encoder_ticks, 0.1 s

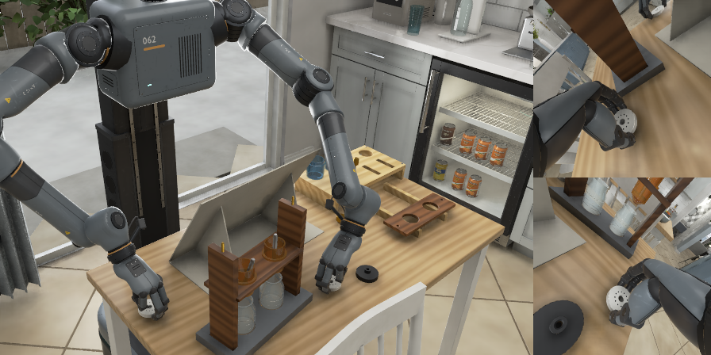R joints 24 75 -91 106 -29 -32 114, 391 -269 21, 0 0 -100, 99 15 0, 46, tips 17 15 124, 26 78 125, 6 77 124, -13 41 58. L joints 50 33 -72 55 109 -41 -67, 603 132 21, 0 0 -100, -26 97 0, 46, tips 17 -15 124, 26 -76 125, 6 -78 124, -13 -42 57. Torso joints 734. Base. Camera 1259 -703 937, -64 58 -51, 66 75 3
2322,2900,1016,3252,1720,1685,3349,46,17,15,124,26,78,125,6,77,124,-13,41,58,2622,2427,1232,2674,3286,1581,1282,46,17,-15,124,26,-76,125,6,-78,124,-13,-42,57,734,0,0,2048

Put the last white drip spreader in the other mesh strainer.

2327,2920,1015,3280,1732,1679,3338,31,18,29,122,25,69,124,6,70,123,-13,42,56,2628,2452,1226,2714,3278,1584,1310,31,18,-29,122,26,-70,124,6,-70,123,-13,-41,58,734,0,0,2048
